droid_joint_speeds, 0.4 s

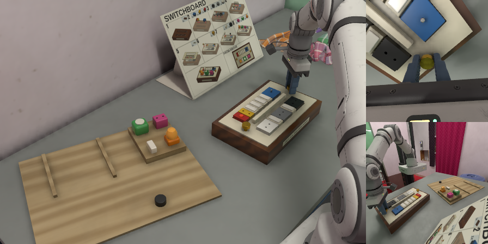R joints 47 62 63 0 55 76, 539 -503 75, 0 1 -100, 84 -55 0, 24. Torso joints 554. Base. Camera -36 465 788, 59 -51 -62, -66 -75 -1

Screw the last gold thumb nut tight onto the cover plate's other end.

[0.00, 0.00, 0.01, -0.01, -0.02, 1.94, 0.90, 0.000, 0.000, 0.000, 0.000]
